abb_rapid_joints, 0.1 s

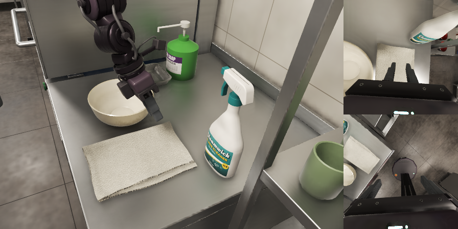R joints 152 8 -104 113 -55 53 -154, 303 55 360, 0 0 -100, 0 -100 0, 110. L joints 24 112 -48 129 -39 -13 -19, 391 429 129, 42 7 -90, 67 -70 26, 28. Torso joints 814. Camera 566 -62 547, -20 75 -63, 95 30 6
T_ROB_R: MoveAbsJ [151.9,7.5,-104.1,113.2,-54.5,53.4,-154.5], vmax, fine, tool0;
T_ROB_R: g_MoveTo 110.0;
T_ROB_L: MoveAbsJ [23.9,112.0,-48.2,129.0,-39.2,-12.5,-19.3], vmax, fine, tool0;
T_ROB_L: g_MoveTo 27.8;
Set_torso [813.9];

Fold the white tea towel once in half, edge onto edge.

T_ROB_R: MoveAbsJ [151.9,7.5,-104.0,113.2,-54.5,53.4,-154.4], vmax, fine, tool0;
T_ROB_L: MoveAbsJ [20.5,96.1,-38.0,125.7,-54.7,-27.5,-14.3], vmax, fine, tool0;
